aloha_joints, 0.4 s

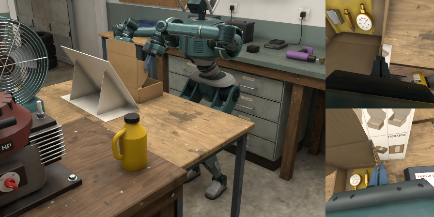R joints 90 48 -71 116 62 -85 58, 530 -169 177, 66 8 -75, 12 -99 0, 2. L joints 111 29 -95 102 -100 78 68, 528 69 174, 52 -6 -85, 13 99 0, 2. Torso joints 303. Base. Camera 1565 1236 637, -64 -65 -40, -71 70 -1
[1.944, 0.508, -1.664, 1.784, -1.739, 1.369, 1.182, 0.02, 1.569, 0.834, -1.246, 2.021, 1.082, -1.491, 1.017, 0.02, 0.303, 0.000, 0.000, 0.000]

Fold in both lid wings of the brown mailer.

[1.955, 0.475, -1.746, 2.006, -2.042, 1.424, 1.627, 0.00, 1.502, 0.828, -1.329, 2.240, 0.714, -1.571, 1.360, 0.00, 0.303, 0.000, 0.000, 0.000]
